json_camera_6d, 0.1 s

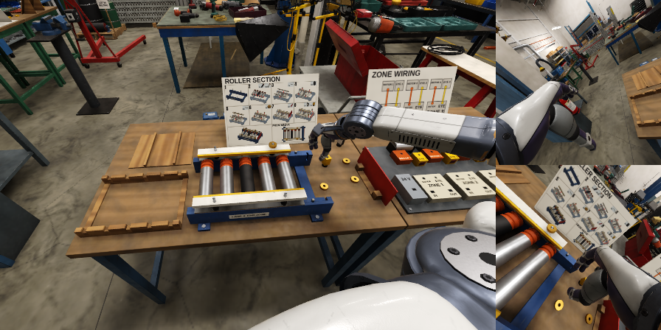R 235 -45 715, 0 69 73, -24 -70 67, 41, tips 15 19 124, 24 74 125, 6 75 125, -10 40 67, -21 39 60. L -530 54 185, -19 35 92, 41 88 -25, 96, tips 15 12 123, 21 -106 124, 4 -106 125, -13 -107 122, -28 -104 102. Base. Camera 656, 0 -69 -72
{"right": {"position": [0.235, -0.045, 0.715], "rotation": [-0.971, 0.174, -0.163, -0.238, -0.705, 0.668], "gripper": 0.041, "thumb": [0.015, 0.019, 0.124], "index": [0.024, 0.074, 0.125], "middle": [0.006, 0.075, 0.125], "ring": [-0.010, 0.040, 0.067], "little": [-0.021, 0.039, 0.060]}, "left": {"position": [-0.530, 0.054, 0.185], "rotation": [0.892, -0.329, 0.311, 0.411, 0.877, -0.251], "gripper": 0.096, "thumb": [0.015, 0.012, 0.123], "index": [0.021, -0.106, 0.124], "middle": [0.004, -0.106, 0.125], "ring": [-0.013, -0.107, 0.122], "little": [-0.028, -0.104, 0.102]}, "base": [0.000, 0.000, 0.000]}

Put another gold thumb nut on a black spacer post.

{"right": {"position": [0.256, -0.029, 0.717], "rotation": [-0.918, 0.288, -0.272, -0.396, -0.667, 0.632], "gripper": 0.041, "thumb": [0.015, 0.018, 0.124], "index": [0.024, 0.075, 0.126], "middle": [0.007, 0.075, 0.125], "ring": [-0.010, 0.040, 0.067], "little": [-0.021, 0.040, 0.060]}, "left": {"position": [-0.530, 0.054, 0.185], "rotation": [0.892, -0.328, 0.312, 0.411, 0.877, -0.251], "gripper": 0.096, "thumb": [0.015, 0.012, 0.123], "index": [0.021, -0.106, 0.124], "middle": [0.004, -0.106, 0.125], "ring": [-0.013, -0.107, 0.122], "little": [-0.028, -0.104, 0.102]}, "base": [0.000, 0.000, 0.000]}
